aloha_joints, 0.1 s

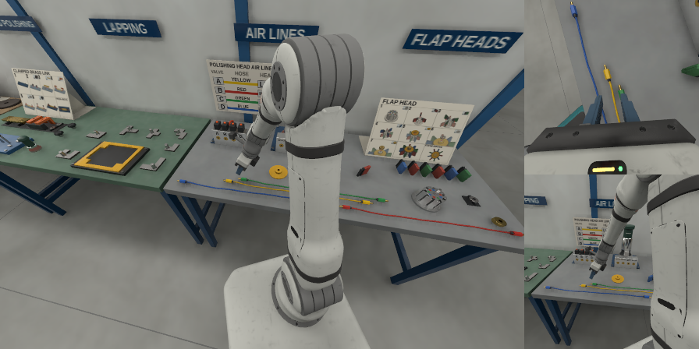R joints -2 18 122 37 31 -82, 537 85 111, 23 32 -92, 80 -61 0, 32. Torso joints 495. Base. Head -15 48. Camera 0 130 665, 65 -17 -74, -25 -97 0
[-0.033, 0.309, 2.132, 0.650, 0.534, -1.424, 0.29, 0.495, 0.000, 0.000, 0.000, -0.257, 0.837]

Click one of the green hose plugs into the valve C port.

[0.028, 0.423, 2.104, 0.854, 0.555, -1.807, 0.29, 0.495, 0.000, 0.000, 0.000, -0.257, 0.837]
